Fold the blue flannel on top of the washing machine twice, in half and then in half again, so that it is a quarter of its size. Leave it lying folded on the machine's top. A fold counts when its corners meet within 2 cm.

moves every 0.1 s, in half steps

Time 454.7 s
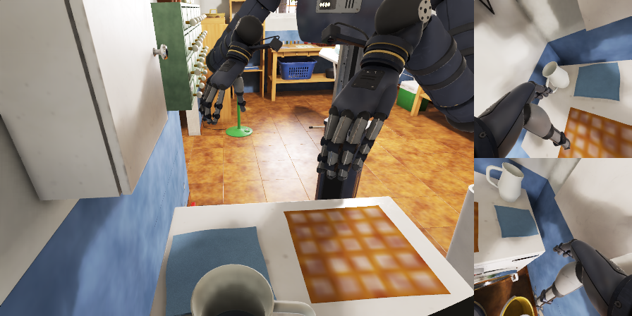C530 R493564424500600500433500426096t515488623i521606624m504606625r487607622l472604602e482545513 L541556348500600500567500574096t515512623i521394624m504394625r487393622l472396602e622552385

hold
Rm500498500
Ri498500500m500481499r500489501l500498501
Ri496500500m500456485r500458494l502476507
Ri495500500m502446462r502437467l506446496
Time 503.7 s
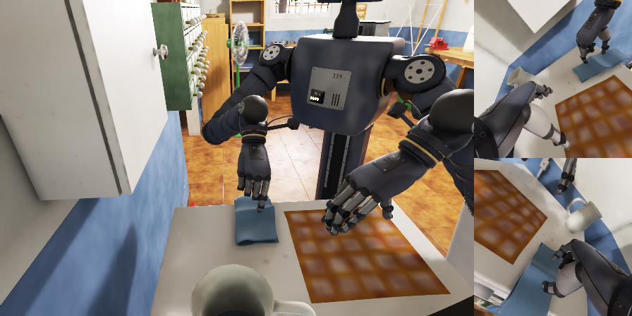C530 R510606384492599494506494400031t515515625i515579626m506543574r490540566l479539560e478599474 L552586344495600499598505517096t515512623i521394624m504394625r487393622l472396602e632595363

R494500560470502495500
R495502566469502493500
R495504568467500493500
R496510564464500494500i500501500
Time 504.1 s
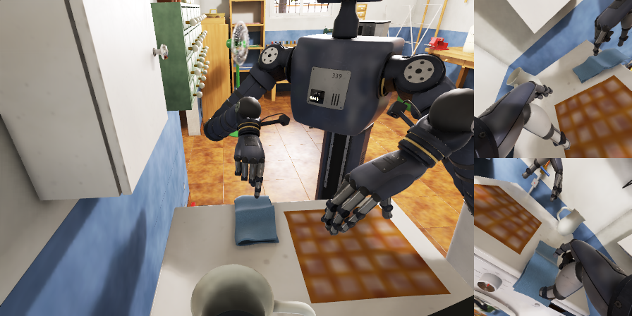C530 R509606398496595469504469405048t515503625i515589626m506543574r490540566l479539560e477606499 L552586344495600499598505517096t515512623i521394624m504394625r487393622l472396602e632595363

R496516560464500494500
R496526550464498494500
R498538538464498494500
R500544526468498497500
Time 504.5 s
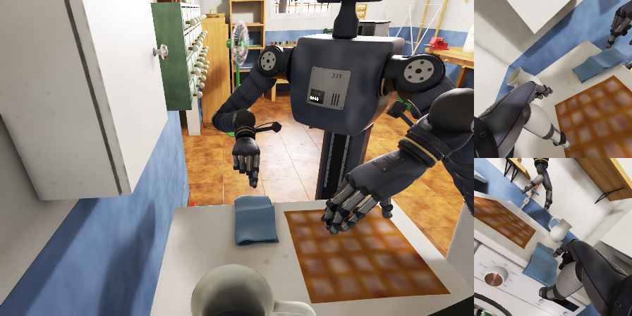C530 R509610408501583444503444417049t515503625i515590626m506543574r490540566l479539560e484608529 L552586344495600499598505517096t515512623i521394624m504394625r487393622l472396602e632595363

R500544514472498498500
R498542500476498498500
R500536490482500497500
R500522490490500498500
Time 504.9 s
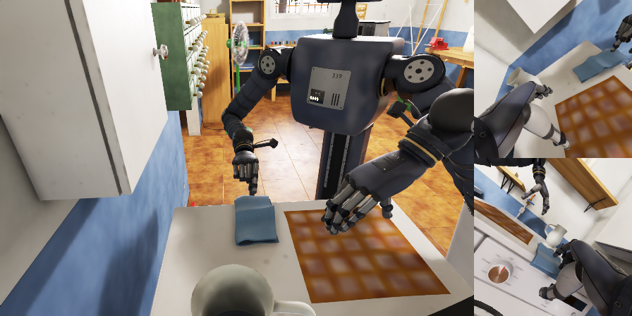C530 R509619409503572430503430429049t515503625i515590626m506543574r490540566l479539560e493610538 L552586344495600499598505517096t515512623i521394624m504394625r487393622l472396602e632595363

hold
R500500500
hold
R500500498t500499500i500502500
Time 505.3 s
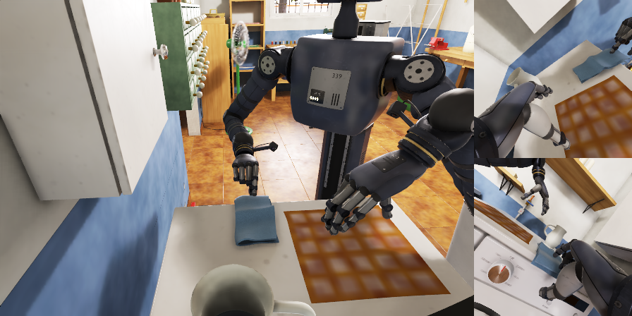C530 R509619408503571429503429430049t515503625i515590626m506543574r490540566l479539560e494610538 L552586344495600499598505517096t515512623i521394624m504394625r487393622l472396602e632595363

R501502482
R502502464500502500500
R501502454
R502500452
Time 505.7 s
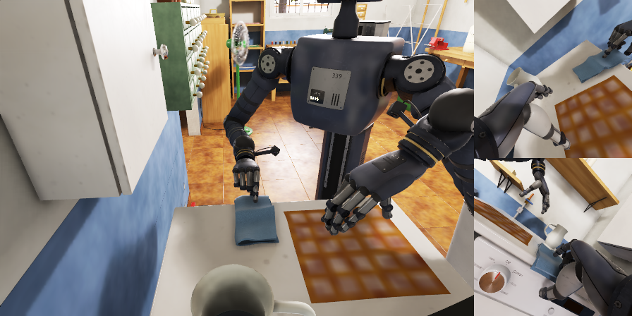C530 R509620400502571429502429430050t515502625i515592626m506543574r490540566l479539560e494614531 L552586344495600499598505517096t515512623i521394624m504394625r487393622l472396602e632595363

R502500464
R502498478t500503500i500497500
R499498494
R500496502t500504500i500497500
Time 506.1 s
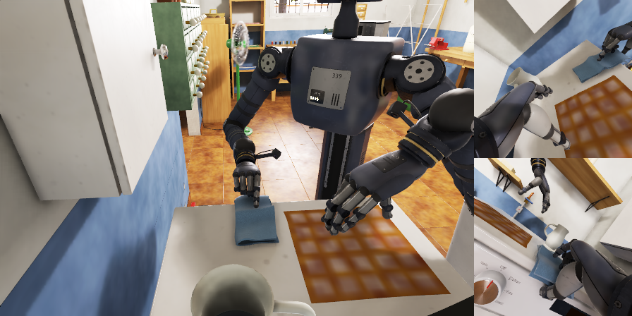C530 R509620396502571429503429429047t515504625i515590626m506543574r490540566l479539560e494616525 L552586344495600499598505517096t515512623i521394624m504394625r487393622l472396602e632595363

R501494506t500503500i500497500
R501492506t500503500i500497500
R499490506t500503500i500496500
R499488506t500503500
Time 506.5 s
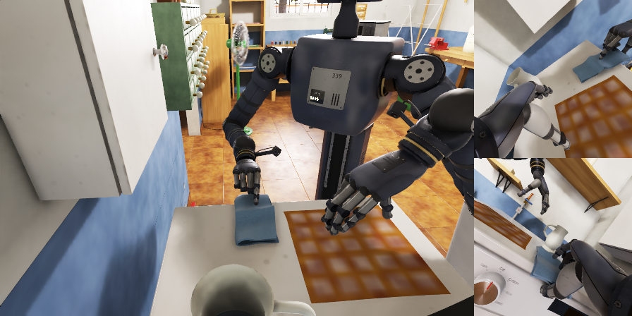C530 R509618397502571429502429429041t515508625i515585626m506543574r490540566l479539560e494615526 L552586344495600499598505517096t515512623i521394624m504394625r487393622l472396602e632595363

R499488506t500503500i500496500
R499488506t500503500i500496500
R499488506t500503500i500496500
R501488506t500503500i500496500
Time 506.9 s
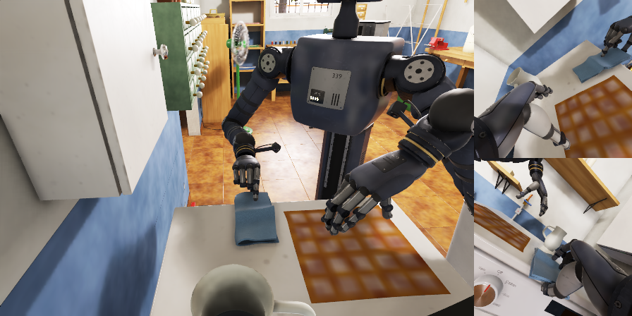C530 R509615399502571429502429429035t515512625i515580626m506543574r490540566l479539560e493614527 L552586344495600499598505517096t515512623i521394624m504394625r487393622l472396602e632595363

R501488506t501503500i500495500
R501488506t501503500i500495500
R499490506t500504500i500494500
R499492506t500504500i500494500
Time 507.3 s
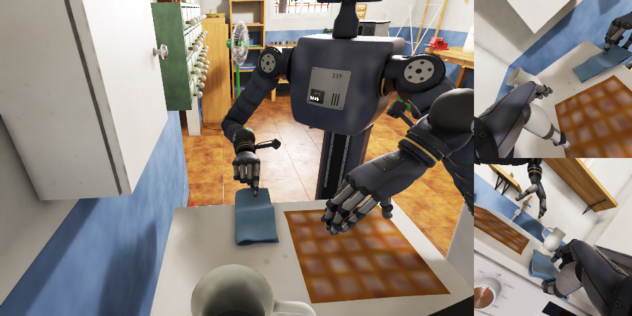C530 R509613400502571429502429429029t515515625i515575626m506543574r490540566l479539560e492614528 L552586344495600499598505517096t515512623i521394624m504394625r487393622l472396602e632595363

R499494504t500504500i500494500
R501496504t500505500i500494500
R501500506t500505500i500494500
R499504506t500505500i500493500
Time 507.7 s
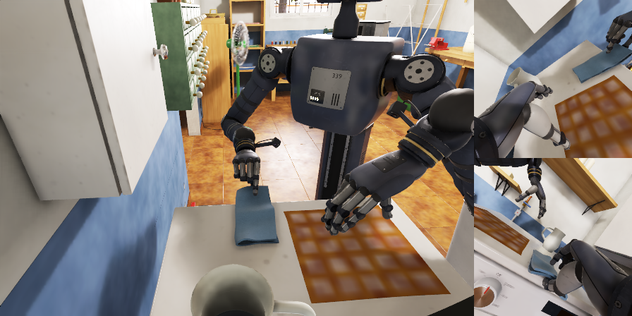C530 R509612401502571429503429429018t515521625i515566626m506543574r490540566l479539560e492613529 L552586344495600499598505517096t515512623i521394624m504394625r487393622l472396602e632595363

R499504506t500505500i500493500
R499506506t499505500i500493500
R501506506t500506500i501493500
R501506506t500506500i501493500
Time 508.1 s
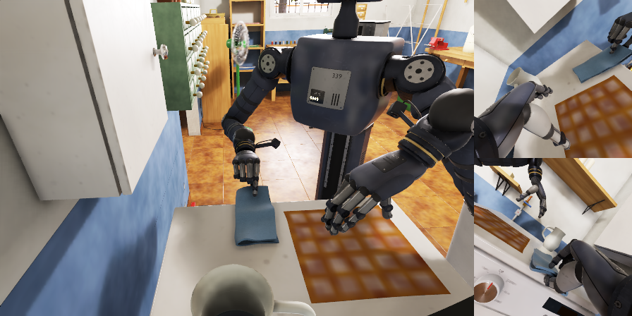C530 R509613402502571429502429429009t515527625i516558626m506543574r490540566l479539560e492613530 L552586344495600499598505517096t515512623i521394624m504394625r487393622l472396602e632595363

R499504506t500506500i501493500
R499504504t500506500i501493499
Rt500506500i501492498
Rt500507499
R500500502t500508499i500498499
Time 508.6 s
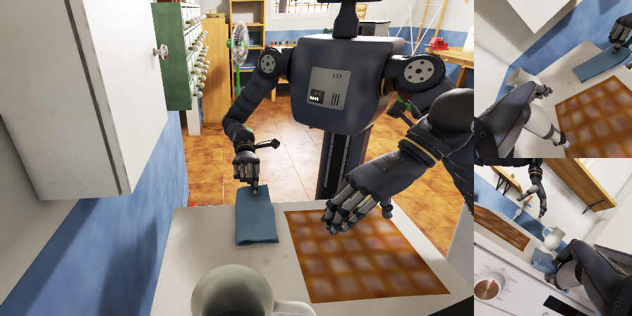C530 R509614403502570429502429430001t515532625i516552626m506543574r490540566l479539560e493613531 L552586344495600499598505517096t515512623i521394624m504394625r487393622l472396602e632595363

Rt500510497i501492497l500500499
Rt501516495i503485495m500500497r500500497l500500497
Rt502522492i504479491
Rt501523492m500500497r500500497l501500497
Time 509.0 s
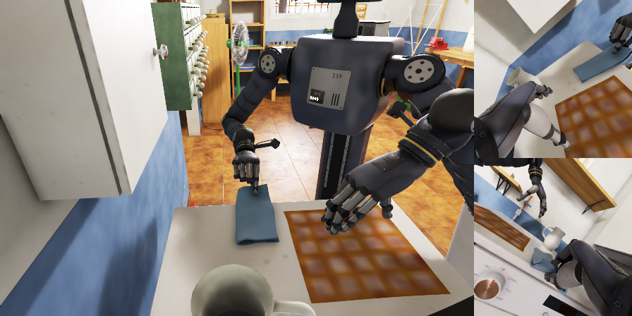C530 R509614403502571429502429430000t516534625i518552626m506544572r490540564l479539557e493613532 L552586344495600499598505517096t515512623i521394624m504394625r487393622l472396602e632595363

Rm500500497r500500497
Rm500500497r500500497l501501498
R501494496506500499500m500500497r500500497l500500498
R501486494512500500500m500500497r500500497l500500498
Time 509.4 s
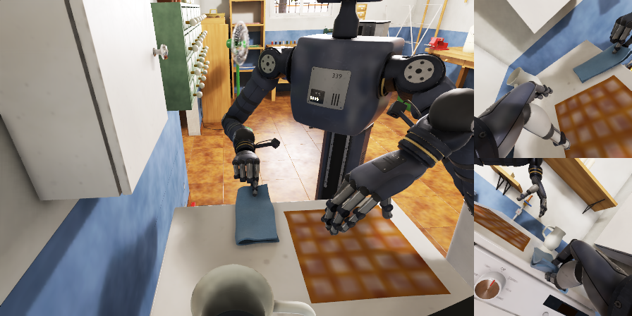C530 R509614403502571430502430429000t515534625i516552626m506544568r490540561l479540555e492612531 L552586344495600499598505517096t515512623i521394624m504394625r487393622l472396602e632595363

R501476492520500501500m500500497l500500498
R500470490524500500500m500500497r500501498l500501498
R501468484528500501500l500501498
R502468478530500501500m500501498
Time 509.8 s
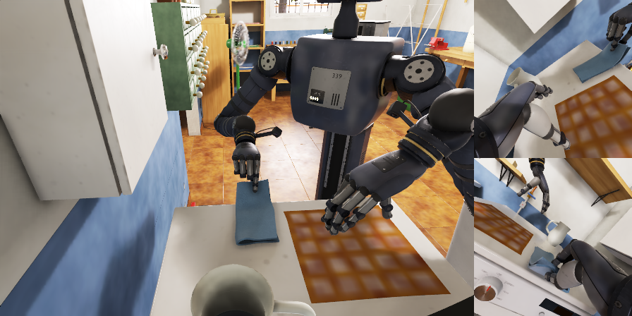C530 R509609401502583444502444417000t515534625i517552626m506544564r491541557l479541552e484610520 L552586344495600499598505517096t515512623i521394624m504394625r487393622l472396602e632595363

R502468474532500501500r499501499l500501499
R501472472532500501500m500501499
R501474470532500501500r499501499
R501474466532500501500r500502499
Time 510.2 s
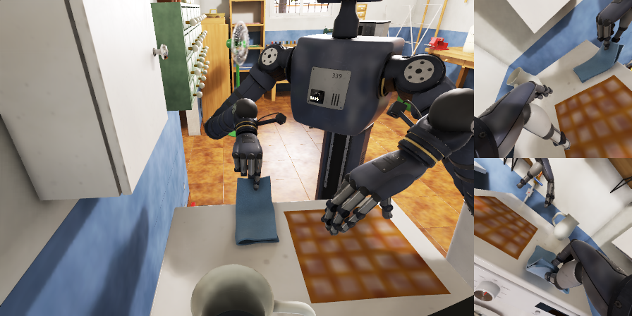C530 R509603396501594465502465406000t515534625i517551626m506545563r490542556l478542551e477605498 L552586344495600499598505517096t515512623i521394624m504394625r487393622l472396602e632595363

R502474462532500501500
R501474458532500501500
R502474452532500501500
R503472446532500501500
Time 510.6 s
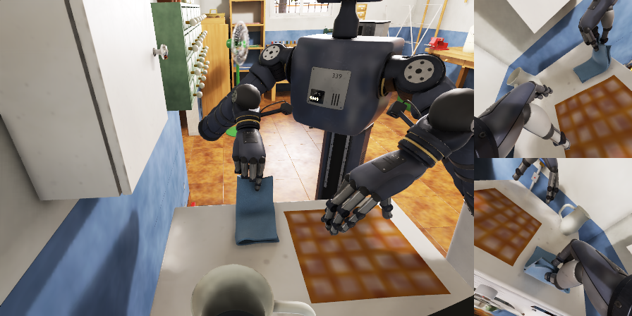C530 R510598387500599490503490401000t515533625i517551625m506545563r490543556l478542551e475595475 L552586344495600499598505517096t515512623i521394624m504394625r487393622l472396602e632594363

R501474443528500501500
R503478446524498500500e506434424
R503480456522498502500e497430441
R500482464516500503500e497436455
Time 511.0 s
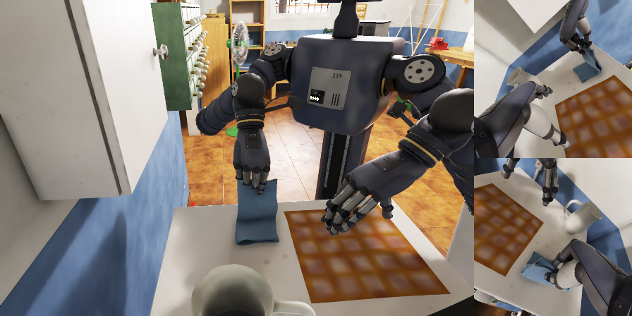C530 R510593376500599510504510401000t515533625i517550625m506545563r490543556l478542551e476581457 L552586344495600499598505517096t515512623i521394624m504394625r487393622l472396602e632595363

R500490478508502501500e500460474
hold
R500500500500500500500
hold
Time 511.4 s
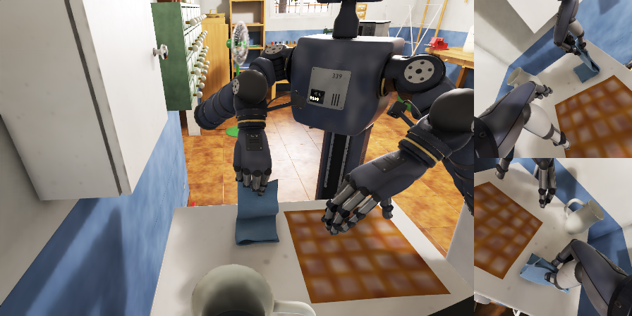C530 R510591374499599514503514401000t515533625i517550625m506545563r490543556l478542551e476576454 L552586344495600499598505517096t515512623i521394624m504394625r487393622l472396602e632595363

hold
R501516494492500499500
R502532490484498497500
R499546492480498499500
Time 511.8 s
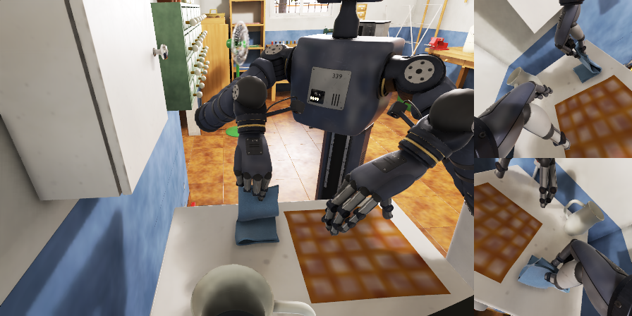C530 R510594373500599510503510401000t515533625i517550625m506545563r490543556l478542551e476579456 L552586344495600499598505517096t515512623i521394624m504394625r487393622l472396602e632595363

R499550492480500501500
R501544494482500499500
R500532498486500498500
R500516500
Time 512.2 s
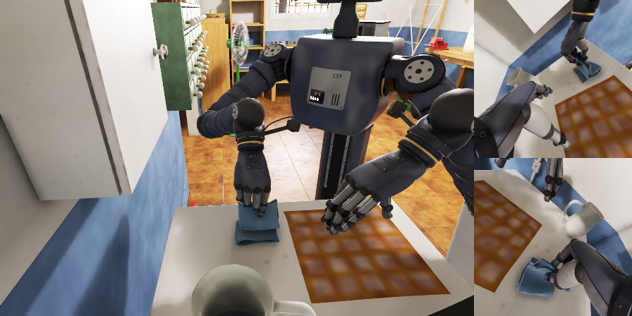C530 R510603370500600497504497400000t515533625i517550625m506545563r490543556l478542551e476588463 L552586344495600499598505517096t515512623i521394624m504394625r487393622l472396602e632595363

hold
R500500500
hold
R500496500
R500480502504500501500
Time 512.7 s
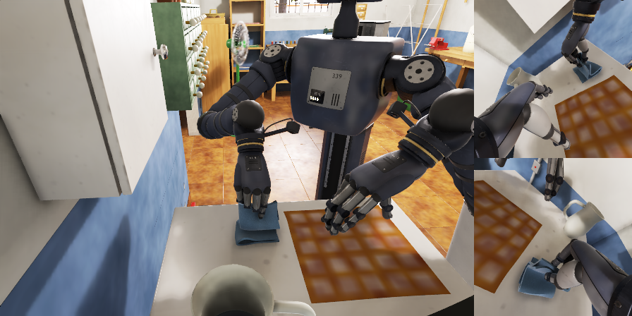C530 R510604370501600495504495400000t515533625i517550625m506545563r490543556l478542551e476588464 L552586344495600499598505517096t515512623i521394624m504394625r487393622l472396602e632595363

R500462502510500502500
R501444496514500502500
R500432486514500502500
R500432474514500502500
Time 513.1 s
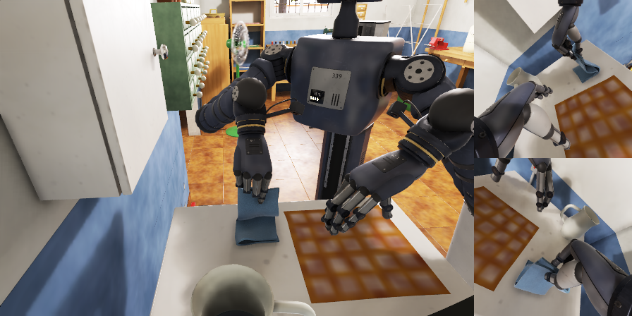C530 R510593369499600504504504400000t515533625i517550625m506545563r490543556l478542551e477579456 L552586344495600499598505517096t515512623i521394624m504394625r487393622l472396602e632595363

R501438466512500500500
R503450470
R502464478504500501500
R500482488
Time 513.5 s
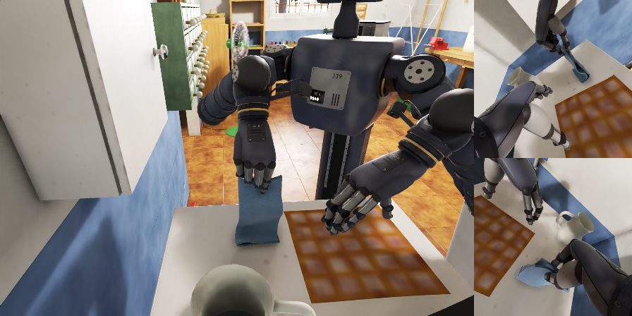C530 R511582363499599510504510401000t515533625i517550625m506545563r490543556l478542551e480569447 L552586344495600499598505517096t515512623i521394624m504394625r487393622l472396602e632595363

hold
hold
hold
hold
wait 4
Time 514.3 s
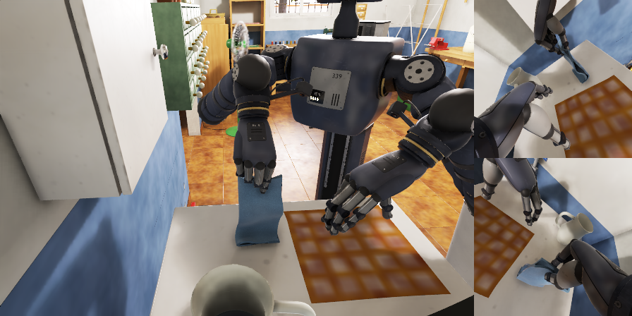C530 R510582363499599510504510401000t515533625i517550625m506545563r490543556l478542551e481569446 L552586344495600499598505517096t515512623i521394624m504394625r487393622l472396602e632595363

hold
R500508512506500503500
R500518526512500504500e491496507
R500526536517500507500e482484511
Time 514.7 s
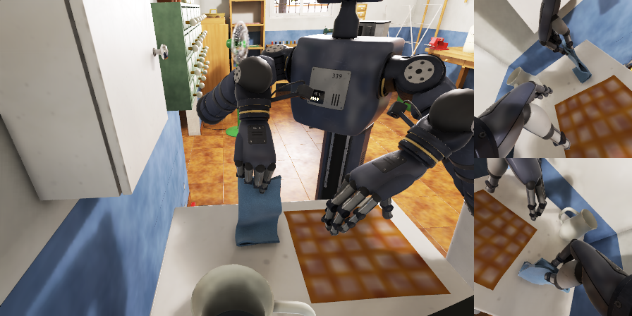C530 R510584367497599516503516401000t515533625i517550625m506545563r490543556l478542551e480568447 L552586344495600499598505517096t515512623i521394624m504394625r487393622l472396602e632595363

R499530542521498509500e478470511
R499536544524498512500e480470511
R501538543522496512500e487476506
R501532533519496509500e489474504
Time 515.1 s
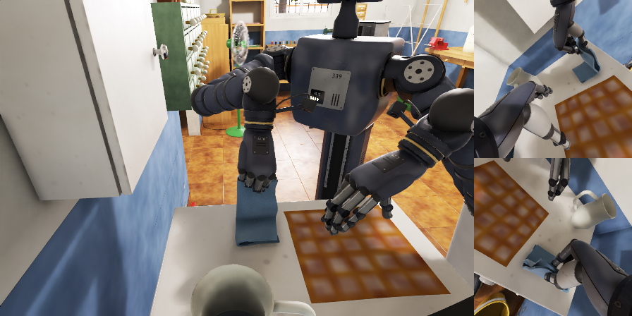C530 R510592377488594532503532405000t515533626i517550625m506545563r490543556l478542551e476563450 L552586344495600499598505517096t515512623i521394624m504394625r487393622l472396602e632595363

R500522522513498508500
R500512512507498505500
hold
hold
hold
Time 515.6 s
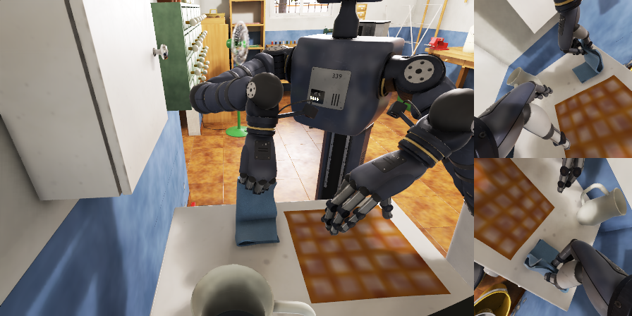C530 R510594379484592536503537407000t515533626i517550625m506545563r490543556l478542551e475561450 L552586344495600499598505517096t515512623i521394624m504394625r487393622l472396602e632595363

hold
R500504502502500498500
R499510504504500499500
R501516504506500501500
R501518504508500501500
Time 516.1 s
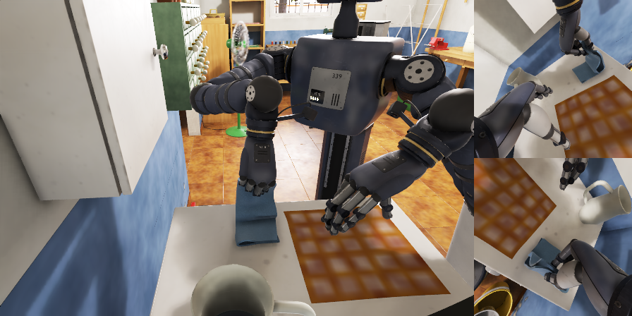C530 R510596380485591539503540408000t516533626i517550625m506545563r490543556l478542551e475562449 L552586344495600499598505517096t515512623i521394624m504394625r487393622l472396602e632595363

R501514504506500499500
R502508502
R500504502
hold
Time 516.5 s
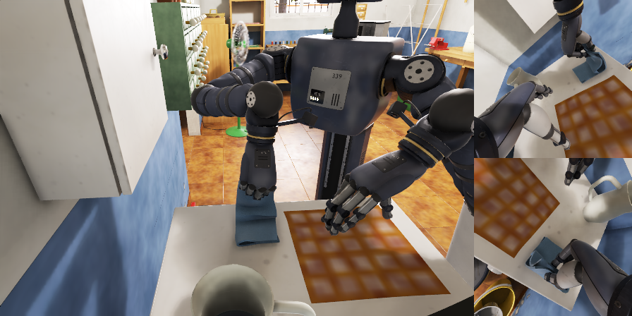C530 R510599380485590541504542409000t516533626i517550625m506545563r490543556l478542551e476563449 L552586344495600499598505517096t515512623i521394624m504394625r487393622l472396602e632595363

hold
hold
R501506494506500501500
R500514488512500502500
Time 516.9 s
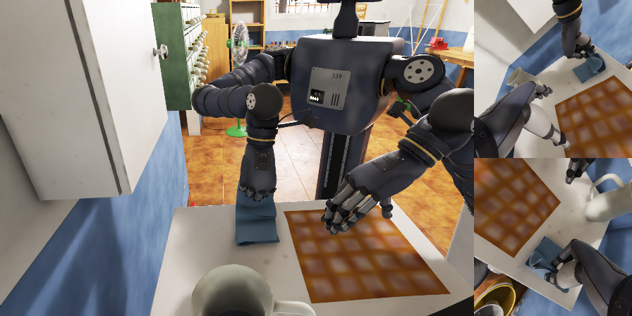C530 R510600380485589544503545411000t516532626i517550625m506545563r490543556l478542551e477563448 L552586344495600499598505517096t515512623i521394624m504394625r487393622l472396602e632595363

R502522476518500501500
R503524470522500502500
R502516476518500501500e536482465
R500508486510500502500e522482477
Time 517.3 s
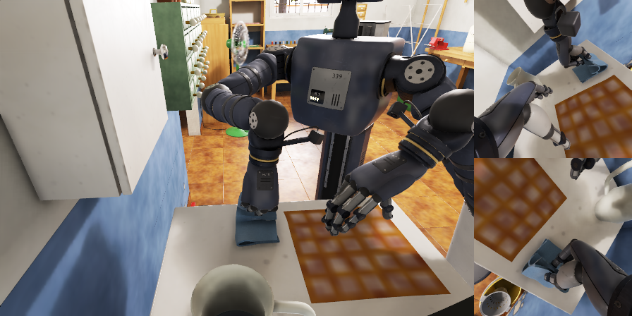C530 R510603375484581556503557418000t516532626i517549625m506545563r490543556l478542551e485560441 L552586344495600499598505517096t515512623i521394624m504394625r487393622l472396602e632595363

R499504494504500501500e510488489
Re502498498
hold
hold
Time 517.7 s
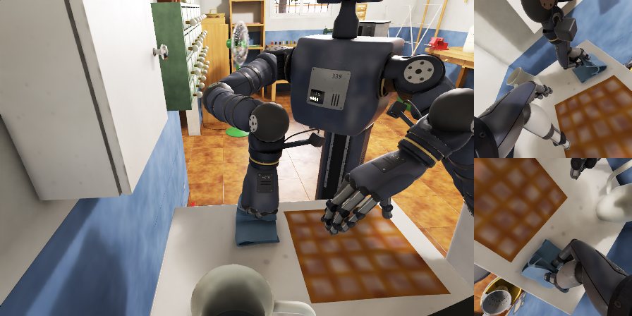C530 R510604374484581557503558418000t516532626i517549625m506545563r490543556l478542551e486559439 L552586344495600499598505517096t515512623i521394624m504394625r487393622l472396602e632595363

hold
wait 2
R499502494504500501500
R500506486508500501500e521482483
R502510478512500500500e535474473
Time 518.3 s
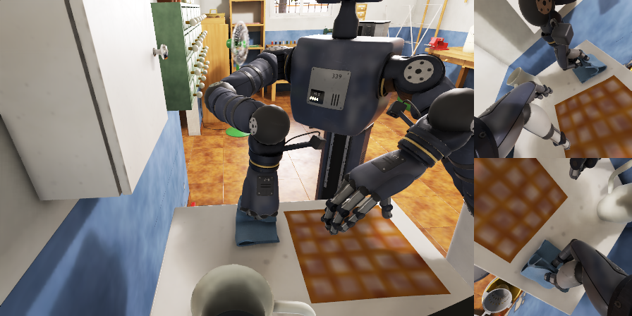C530 R510605373484579559503560420000t516532626i517549625m506545563r490543556l478542551e488558437 L552586344495600499598505517096t515512623i521394624m504394625r487393622l472396602e632595363

R502512476514500500500e546476469
R501510480512498502500e545482471
R500506488506498501500t501524492e529490480
R499502496502500500500e511494494
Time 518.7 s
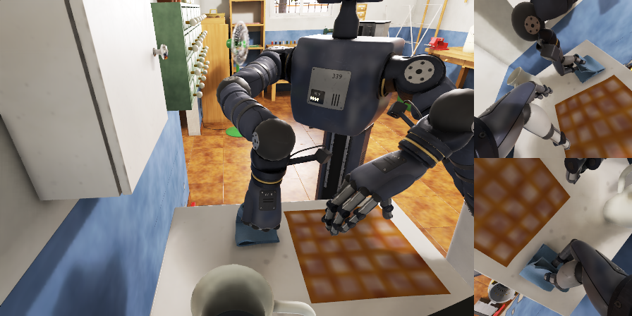C530 R511606369483574566503567426000t516532626i517549625m506545563r490543556l478542551e497554432 L552586344495600499598505517096t515512623i521394624m504394625r487393622l472396602e632595363

hold
R500500500
hold
hold
R500504500
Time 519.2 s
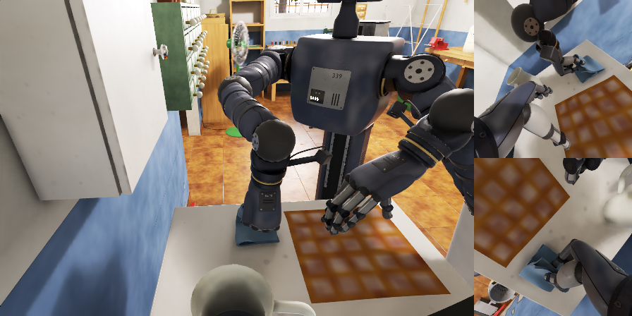C530 R511607369483574566503567426000t516532626i517549625m506545563r490543556l478542551e497553431 L552586344495600499598505517096t515512623i521394624m504394625r487393622l472396602e632594363

R500510498
R501512496
R501512496
hold
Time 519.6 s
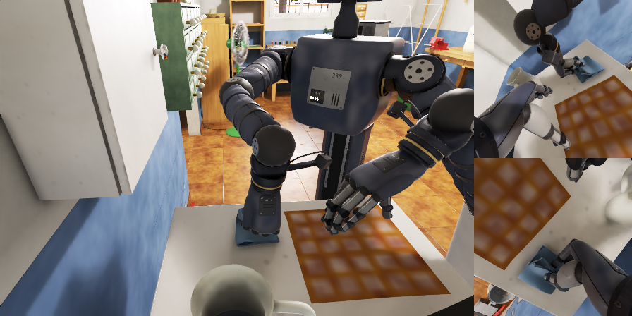C530 R511609368483574566503567426000t516532626i517549625m506545563r490543556l478542551e499554431 L552586344495600499598505517096t515512623i521394624m504394625r487393622l472396602e632594363

hold
hold
hold
R500500498
R501500496500500498500t501519494i502488495m500500501r500500501l500500501
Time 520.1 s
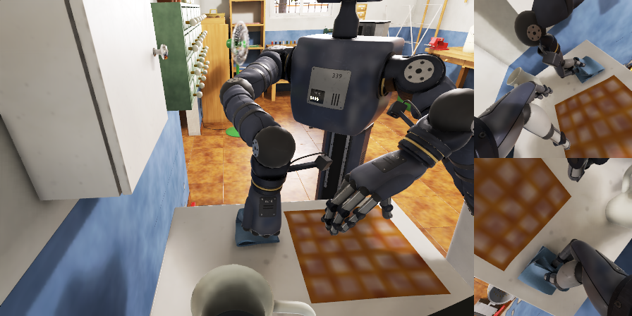C530 R511609368483574566503567426000t516532626i517549625m506545563r490543556l478542551e499554431 L552586344495600499598505517096t515512623i521394624m504394625r487393622l472396602e632594363

R501500494t500505497i500504500m500499505r500499502l501498503
R499500496t499493498i498521501m500499509r500496506l501497505
R499500496t499489499i498522500m500501507r500498505l500499504
R499498494t500488500i499519499m500501504r500499504l500499503
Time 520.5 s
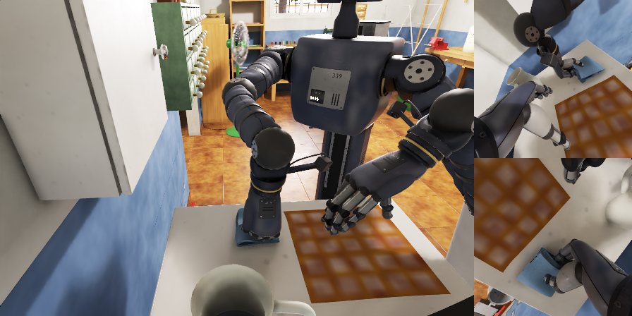C530 R511609367484574566503567426013t515527624i515566626m506544571r490540561l479539556e501554430 L552586344495600499598505517096t515512623i521394624m504394625r487393622l472396602e632594363

R502498488494500501500t500494500i499507499m500500502
R502496478488500500500i500501500r500500502l500500502
R501492470482500499500m500499501r500500502l501500502
R502486464476500500500m500499501r500500502
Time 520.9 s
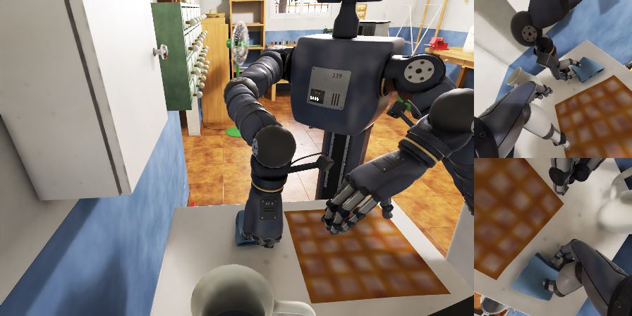C530 R511609363484577561503562422023t515521624i515573625m506544573r490540564l478539558e501554430 L552586344495600499598505517096t515512623i521394624m504394625r487393622l472396602e632594363

R499472465471500501500t500501500r500500502l500500502
R500458474469498501500m500500501l500500501
R500448486467498501500e445476530
R500442500467500501500e436460534
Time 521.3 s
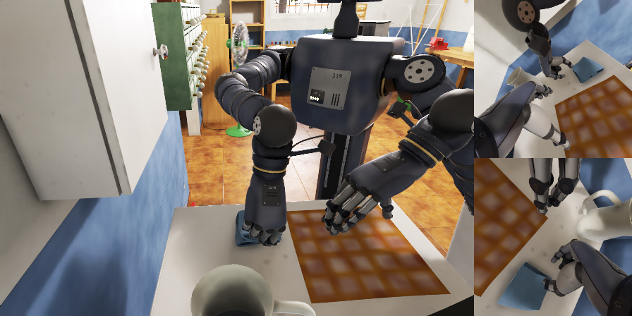C530 R511600355483590540504541409022t515521624i515572625m507543574r490540566l479539560e493550434 L552586344495600499598505517096t515512623i521394624m504394625r487393622l472396602e632595363

R500438514469500501500e434460544
R500438524472500499500e438468547
R499448528478500498500
R499460528484500499500
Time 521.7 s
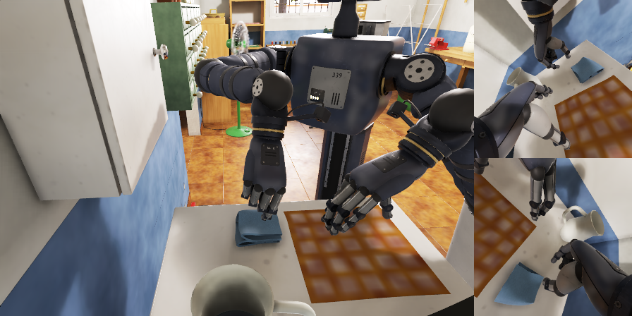C530 R511588359482596520503521402022t515522624i515572625m507544574r490540566l479539560e480543443 L552586344495600499599505516096t515512623i521394624m504394625r487393622l472396602e632594364

R498470522488500500500
R499478516492500499500
R500488510
hold
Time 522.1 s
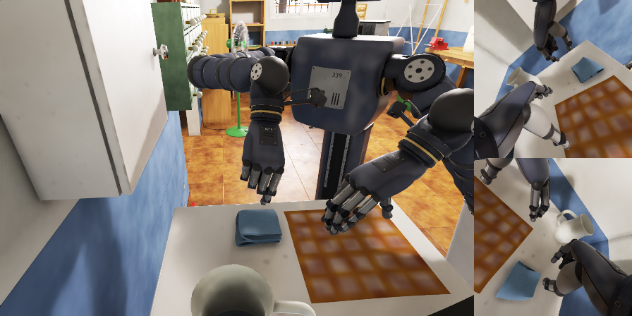C530 R511583362483598513504514401022t515522624i515572625m507544574r490540566l479539560e475541448 L552586344495600499598505517096t515512623i521394624m504394625r487393622l472396602e632594363

hold
hold
hold
R500500500
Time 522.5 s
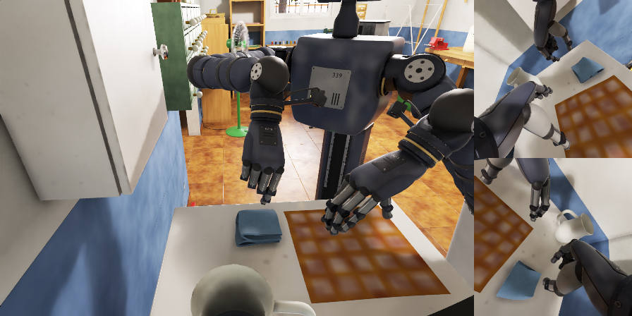C530 R511583362483598513503514401022t515522624i515572625m507544574r490540566l479539560e475541447 L552586344495600499598505517096t515512623i521394624m504394625r487393622l472396602e632594363

hold
hold
hold
hold
